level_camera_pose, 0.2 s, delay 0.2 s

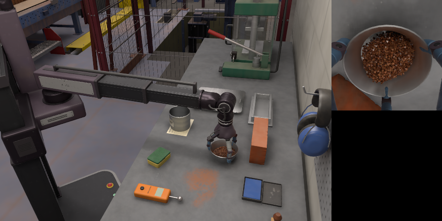R 201 890 1003, 1 100 0, -16 0 99, 110, tips 0 -65 147, 54 31 147, -54 30 147. Camera 926, -4 55 83, 100 7 0
R550722501501600500484500599110t500500500i500500500m500500500

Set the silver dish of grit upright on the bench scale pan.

R550712501501600500483500599095t500514501i480485499m520490500
